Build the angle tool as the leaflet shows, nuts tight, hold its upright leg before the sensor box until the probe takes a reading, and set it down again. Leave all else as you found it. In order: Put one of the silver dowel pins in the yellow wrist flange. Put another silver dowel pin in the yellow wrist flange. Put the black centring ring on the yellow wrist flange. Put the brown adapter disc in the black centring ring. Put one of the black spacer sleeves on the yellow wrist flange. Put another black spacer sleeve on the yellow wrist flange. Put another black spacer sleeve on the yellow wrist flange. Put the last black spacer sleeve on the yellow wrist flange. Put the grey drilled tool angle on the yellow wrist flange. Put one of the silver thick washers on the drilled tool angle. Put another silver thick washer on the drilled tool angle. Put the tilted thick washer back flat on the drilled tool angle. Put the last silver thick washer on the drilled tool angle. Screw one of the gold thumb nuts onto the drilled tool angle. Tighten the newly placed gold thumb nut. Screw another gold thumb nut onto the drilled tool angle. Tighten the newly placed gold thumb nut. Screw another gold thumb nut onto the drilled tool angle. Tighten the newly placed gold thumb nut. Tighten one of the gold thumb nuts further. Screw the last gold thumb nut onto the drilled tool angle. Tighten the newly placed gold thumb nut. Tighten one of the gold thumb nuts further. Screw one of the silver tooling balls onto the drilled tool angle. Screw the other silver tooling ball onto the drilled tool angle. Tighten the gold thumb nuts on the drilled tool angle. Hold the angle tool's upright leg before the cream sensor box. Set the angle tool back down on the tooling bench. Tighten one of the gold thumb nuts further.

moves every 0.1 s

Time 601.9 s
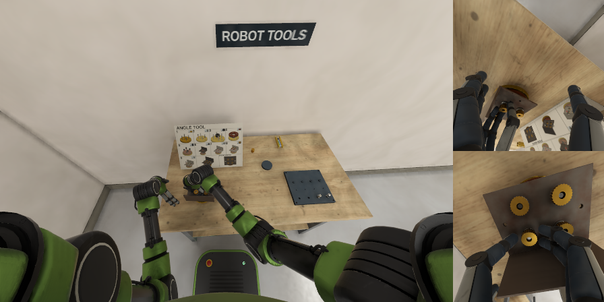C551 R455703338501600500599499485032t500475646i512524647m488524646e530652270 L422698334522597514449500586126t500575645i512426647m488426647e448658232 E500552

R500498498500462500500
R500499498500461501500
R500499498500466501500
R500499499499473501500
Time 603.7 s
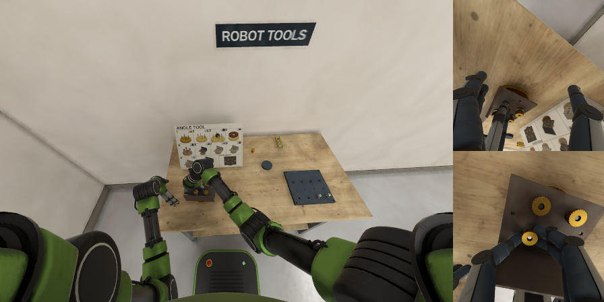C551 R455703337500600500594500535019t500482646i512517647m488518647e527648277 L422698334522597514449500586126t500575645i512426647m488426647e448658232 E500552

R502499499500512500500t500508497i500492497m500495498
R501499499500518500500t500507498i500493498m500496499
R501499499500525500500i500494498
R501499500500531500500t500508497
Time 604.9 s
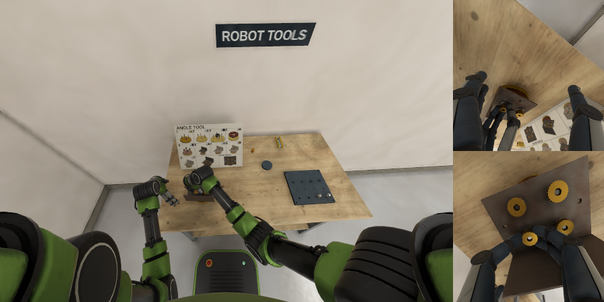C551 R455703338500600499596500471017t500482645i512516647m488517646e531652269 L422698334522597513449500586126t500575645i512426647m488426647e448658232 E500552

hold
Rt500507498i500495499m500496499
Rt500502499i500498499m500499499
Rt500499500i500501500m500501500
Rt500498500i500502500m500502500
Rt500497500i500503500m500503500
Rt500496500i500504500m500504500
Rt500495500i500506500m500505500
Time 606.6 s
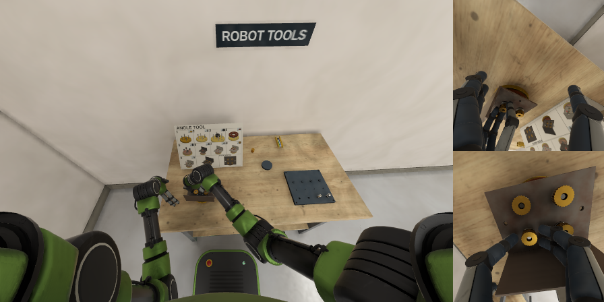C551 R455704337500600500599500490032t500475646i512524647m488524646e530651271 L422698334522597514449500586126t500575645i512426647m488426647e448658232 E500552

R500499498500461500500
R500499498500466500500
R500499498500474501500
R501499498500484501500
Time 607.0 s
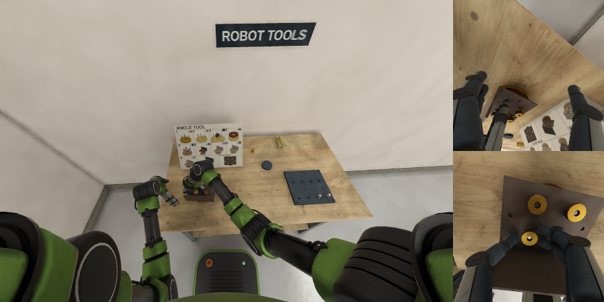C551 R455704337500600500596500528032t500475646i512524647m488524646e527649275 L422698334522597513449500586126t500575645i512426647m488426647e448658232 E500552

R501499499
R501499499500497500500
hold
hold
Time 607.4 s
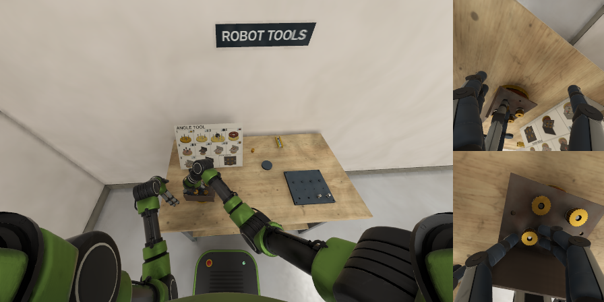C551 R455704337500600500594500535032t500475646i512524647m488524646e527648276 L422698334522597514449500586126t500575645i512426647m488426647e448658232 E500552

Rt500504500i500495500m500497501
Rt500505500i500494500m500496501
Rt500505500i500494499m500496500
Rt500505500i500494500m500494500
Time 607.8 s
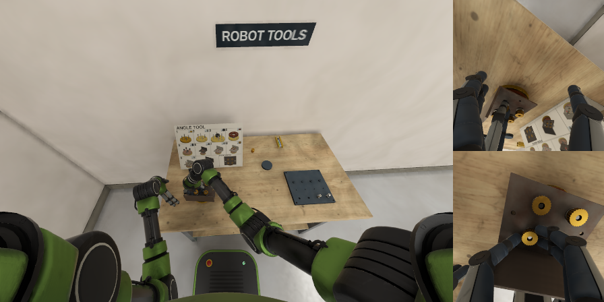C551 R455704337500600500594500535022t500480645i512519647m488520647e527648276 L422698334522597513449500586126t500575645i512426647m488426647e448658232 E500552

Rt500505500i500494500m500494500
Rt500505500i500499500m500495500
Rt500502499i500497499m500498499
Rt500505498i500494498m500496498
Rt500507497i500492498m500494498
R501499499500504500500i500493497
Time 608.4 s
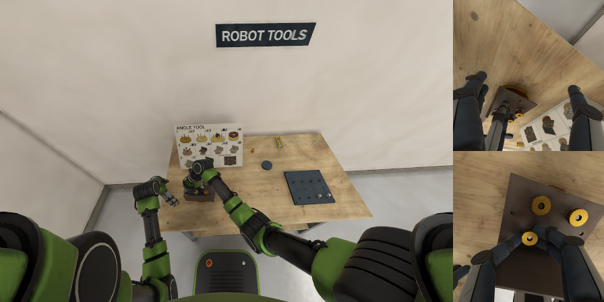C551 R455704337500600500594500535017t500482645i512517647m488517647e527648276 L422698334522597513449500586126t500575645i512426647m488426647e448658232 E500552

R501499499500508500500t500507497m500494498
R501499500500515500500
R501498500500522500500
R501498500500529500500
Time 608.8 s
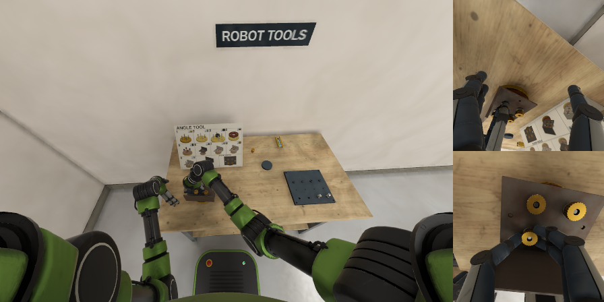C551 R455704337500600500598500519017t500482645i512517646m488517647e528649275 L422698334522597513449500586126t500575645i512426647m488426647e448658232 E500552

R501498500501533500500
R501499500501533500500
R501498501501531501500
R501498500501525501500
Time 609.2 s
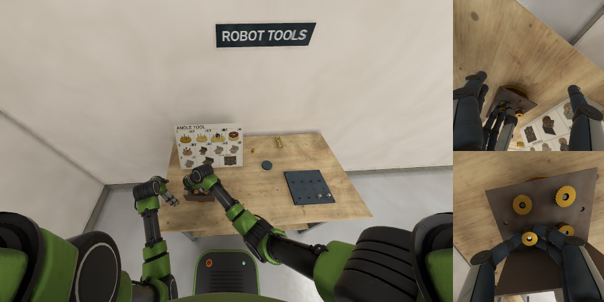C551 R455704337500600500599500483017t500482645i512516646m488516647e530651271 L422698334522597514449500586126t500575645i512426647m488426647e448658232 E500552

R501498500500519501500
R501498500500511500500
hold
hold
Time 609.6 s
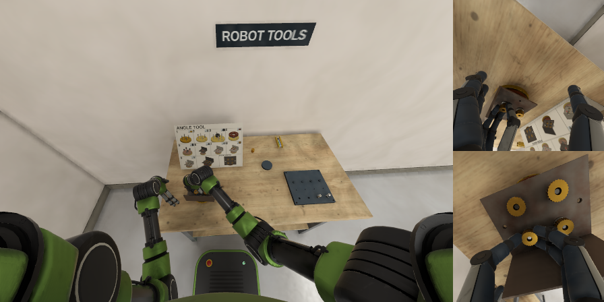C551 R455704337500600499596500471017t500482645i512516646m488517647e531652269 L422698334522597513449500586126t500575645i512426647m488426647e448658232 E500552

Rt500508497m500494498
Rt500509497i500493498m500493498
Rt500510497i500492498
Rm500492497
hold
Rt500505499i500496499m500496499
Rt500500499i500500499m500500501
Rt500498500i500502500m500502500
Rt500497500i500503500m500503500
Rt500496500i500504500m500504499
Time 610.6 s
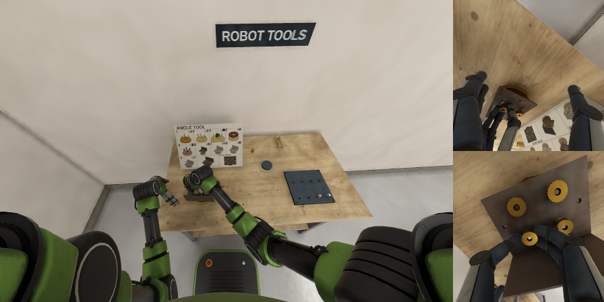C551 R455703338500600500596500471020t500481645i512518647m488518647e531652269 L422698334522597514449500586126t500575645i512426647m488426647e448658232 E500552

Rt500495500i500506500m500506499
Rm500504500
hold
Rt500499500m500501500
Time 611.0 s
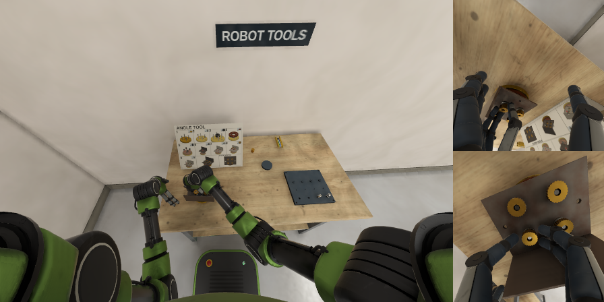C551 R455703338500600500596500471031t500475645i512524647m488524647e531652269 L422698334522597514449500586126t500575645i512426647m488426647e448658232 E500552

hold
R501499499500497500500
R500499498500491500500
R500499498500482500500
R501499498500471500500
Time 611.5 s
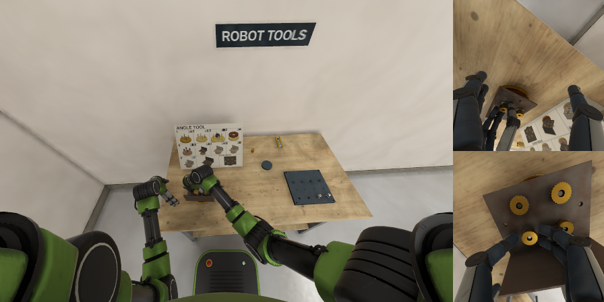C551 R455703337501600500598499482032t500475645i512524647m488524647e530652270 L422698334522597514449500586126t500575645i512426647m488426647e448658232 E500552

R501499498500463501500
R501499498500458501500
R501498498500460501500
R501499498500467500500
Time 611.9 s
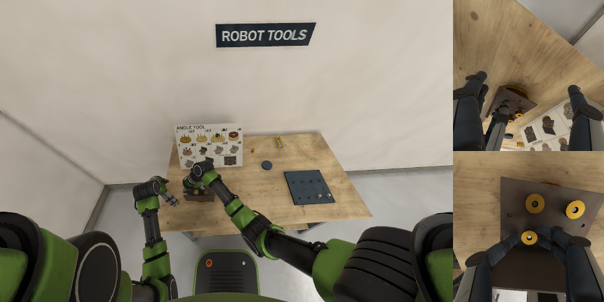C551 R455703337500600500597500524032t500475645i512524647m488524647e528650274 L422698334522597513449500586126t500575645i512426647m488426647e448658232 E500552

R501499499500477500500
hold
hold
hold
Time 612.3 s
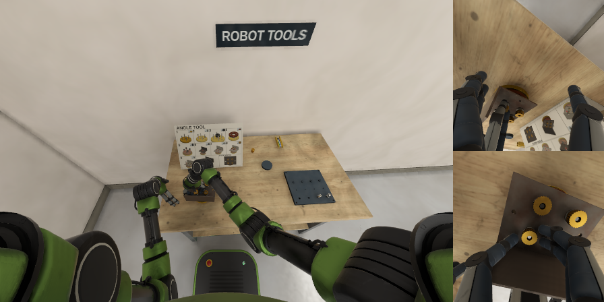C551 R455703337500600500592500539032t500475645i512524647m488524647e527648277 L422698334522597513449500586126t500575645i512426647m488426647e448658232 E500552

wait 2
Rt500505500i500494500m500495500
hold
Rt500505500i500494500m500495500
Rt500505500i500494500m500495500
